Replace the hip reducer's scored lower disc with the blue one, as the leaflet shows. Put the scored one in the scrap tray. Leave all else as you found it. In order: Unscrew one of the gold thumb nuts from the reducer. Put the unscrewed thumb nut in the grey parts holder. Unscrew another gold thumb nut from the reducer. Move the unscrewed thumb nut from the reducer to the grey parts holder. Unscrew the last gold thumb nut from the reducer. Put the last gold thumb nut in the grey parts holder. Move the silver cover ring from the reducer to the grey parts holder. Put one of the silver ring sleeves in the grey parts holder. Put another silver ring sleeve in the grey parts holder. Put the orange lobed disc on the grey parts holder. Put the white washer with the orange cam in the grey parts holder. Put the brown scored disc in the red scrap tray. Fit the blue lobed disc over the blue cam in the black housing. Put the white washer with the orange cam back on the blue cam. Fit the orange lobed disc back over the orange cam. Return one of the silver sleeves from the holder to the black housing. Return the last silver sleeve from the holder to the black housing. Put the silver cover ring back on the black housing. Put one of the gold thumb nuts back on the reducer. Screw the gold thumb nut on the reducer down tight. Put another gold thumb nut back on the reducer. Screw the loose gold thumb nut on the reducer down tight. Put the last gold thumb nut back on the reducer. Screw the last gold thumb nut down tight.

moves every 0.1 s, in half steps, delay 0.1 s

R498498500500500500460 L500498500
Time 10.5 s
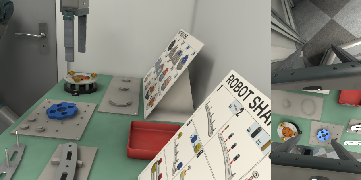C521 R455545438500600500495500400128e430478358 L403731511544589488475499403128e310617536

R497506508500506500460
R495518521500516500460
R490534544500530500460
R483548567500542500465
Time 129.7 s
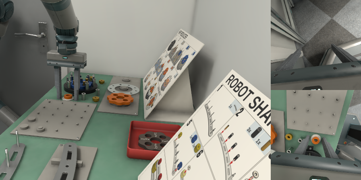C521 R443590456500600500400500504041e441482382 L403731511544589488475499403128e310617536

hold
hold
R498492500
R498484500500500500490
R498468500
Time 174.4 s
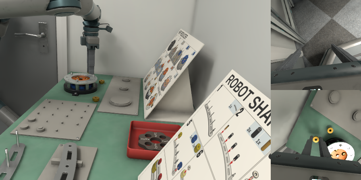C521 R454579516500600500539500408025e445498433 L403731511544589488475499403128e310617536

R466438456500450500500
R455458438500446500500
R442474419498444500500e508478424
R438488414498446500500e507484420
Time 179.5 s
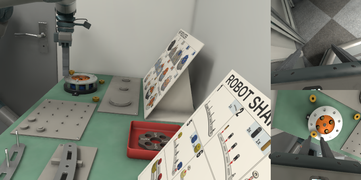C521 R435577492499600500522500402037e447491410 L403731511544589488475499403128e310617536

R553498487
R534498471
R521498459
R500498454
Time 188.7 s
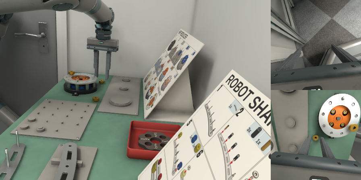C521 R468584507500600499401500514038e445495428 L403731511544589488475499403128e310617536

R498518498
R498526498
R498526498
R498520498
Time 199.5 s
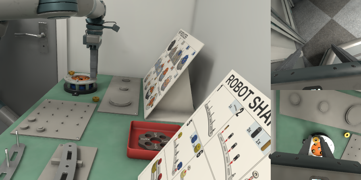C521 R461577493500600500504500400036e449500410 L403731511544589488475499403128e310617536

R498498498500500500483
hold
hold
hold
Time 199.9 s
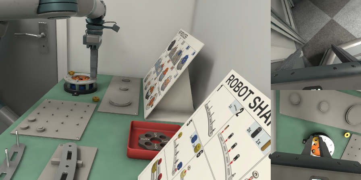C521 R461577493500600500504500400025e449500410 L403731511544589488475499403128e310617536

R498498498500524500500
R498498498500568500491e498488502
R498498498500608500500
R498498498500632500500
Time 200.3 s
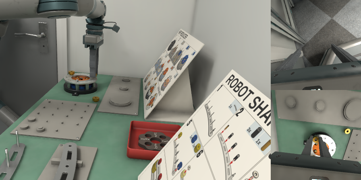C521 R461577493500600500475500403025e448499410 L403731511544589488475499403128e310617536

R498498498500640500500
R498498498500644500500e495476507
R498498498500644500500
R498498498500644500500
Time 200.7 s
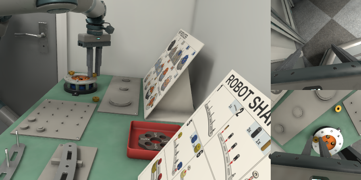C521 R461577493500600500414500450025e448495410 L403731511544589488475499403128e310617536

R498498498500644500500
R498498498500644500500e491468509
R498498498500644500500
R498498498500644500500
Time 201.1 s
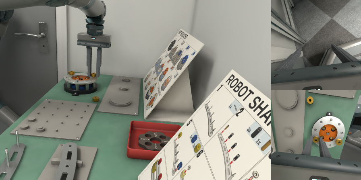C521 R461577493500600500404500527025e446490412 L403731511544589488475499403128e310617536

R498498498500646500500
R498498498500646500500
R498498498500646500500
R498498500500646500500e486460518
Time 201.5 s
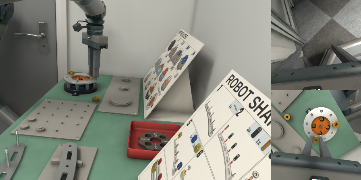C521 R461578493500600500453499588025e445485413 L403731511544589488475499403128e310618536

R498498498500648500500
R500498498498648500500
R500498498498646500500
R500498498498646500500
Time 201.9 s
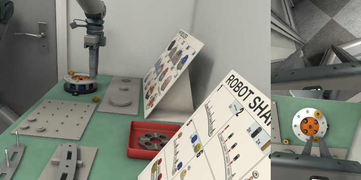C521 R461578493500600500531500595026e442478416 L403731511544589488475499403128e310617536

R498498498500648500500
R498496498500648498500
R498496498500622498500
R498496498500578500500
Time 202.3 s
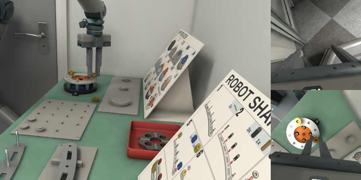C521 R461578493500600500589500545026e439471421 L403731511544589488475499403128e310617536

R498496498500540500500
hold
hold
hold
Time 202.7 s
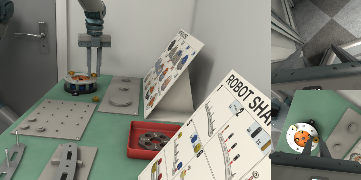C521 R461578493500600500596500529025e438470422 L403731511544589488475499403128e310617536

R498496498500500500513
hold
hold
hold
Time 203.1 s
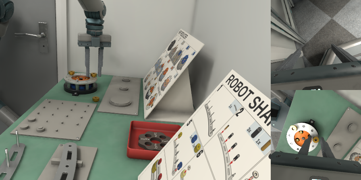C521 R461577493500600500596500529038e438470422 L403731511544589488475499403128e310617536

R500498498500498500500
R498488498500480500500
R498476498500456500500
R498466498500426500500
R499462496500404500500
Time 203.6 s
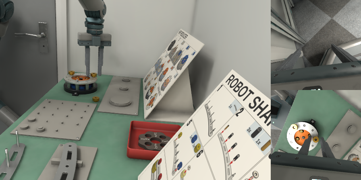C521 R461575493500600500591500542038e438470420 L403731511544589488475499403128e310617536

R500464488500384500500
R503468475500372500500
R508476456500364500500e516526437
R511484436500360500500e516530423
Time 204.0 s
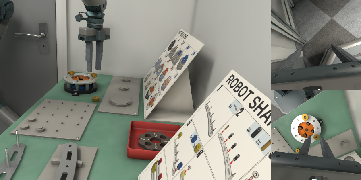C521 R462570491500600500547500588038e441474413 L403731511544589488475499403128e310617536

R516492413500358500500e513532405
R520500394500358500500
R524508384500358500500
R524518382500360500500
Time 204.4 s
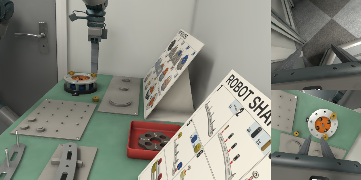C521 R465569477500600500471500596038e443480396 L403731511544589488475499403128e310617536

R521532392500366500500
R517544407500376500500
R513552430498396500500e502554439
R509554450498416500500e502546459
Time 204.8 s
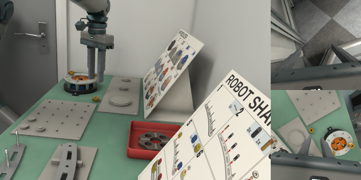C521 R469574460500600501414500551038e443489380 L403731511544589488475499403128e310617536

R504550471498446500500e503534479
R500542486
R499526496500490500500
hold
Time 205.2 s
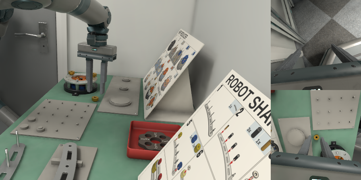C521 R470582455500600500403500523038e443494378 L403731511544589488475499403128e310617536

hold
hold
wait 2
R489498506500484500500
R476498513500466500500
